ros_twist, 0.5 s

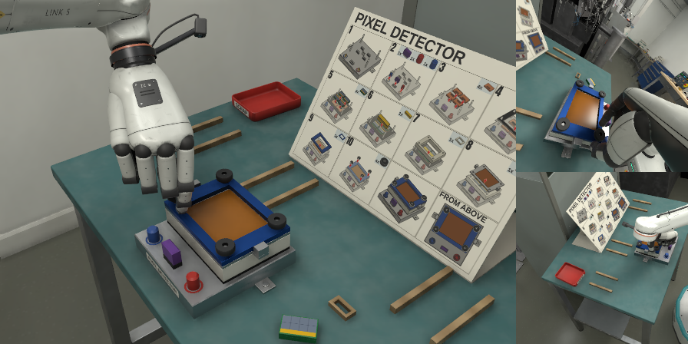R 491 9 95, 1 0 -100, -49 -87 0, 22, tips 22 37 176, 21 97 178, 9 62 105, -14 57 94, -30 55 85. Base. Camera 68 -517 611, 61 52 -59, 64 -77 -2

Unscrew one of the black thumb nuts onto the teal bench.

twist: {linear: {x: 0.000, y: 0.000, z: 0.000}, angular: {x: 0.00, y: 0.00, z: -0.02}}
gripper: {position: 0.015}
thumb: {thumb_x: 0.000, thumb_y: 0.007, thumb_z: 0.000}
index: {index_x: 0.001, index_y: -0.010, index_z: 0.000}
middle: {middle_x: 0.000, middle_y: 0.000, middle_z: 0.000}
ring: {ring_x: 0.000, ring_y: 0.000, ring_z: 0.000}
little: {little_x: 0.000, little_y: 0.000, little_z: 0.000}
cmd_vel: {linear: {x: 0.000, y: 0.000}, angular: {z: 0.000}}
